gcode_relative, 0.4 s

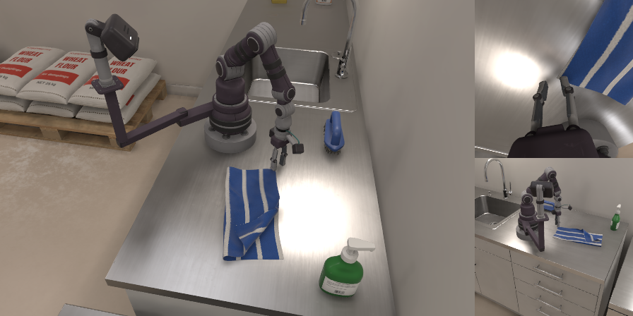R 202 35 19, 0 0 -100, 8 -100 0, 24. Camera 751 -498 705, -61 43 -66, 57 82 1

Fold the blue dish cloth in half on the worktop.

G91 G1 X0.2 Y-0.8 Z14.1 A0.0 B0.0 C0.0 S23.9
